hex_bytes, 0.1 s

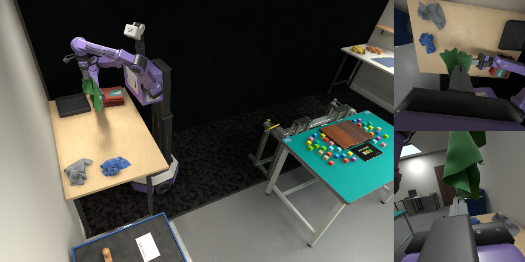R -588 1090 1527, 44 -26 -86, -89 0 -45, 2. L -613 857 1438, -2 100 3, -39 -3 92, 2. Base. Camera 2219, 5 65 76, 100 -8 0

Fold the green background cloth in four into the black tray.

8338017DA7EE73A7EFFFF7E87AF8347ED804832FFF800800800
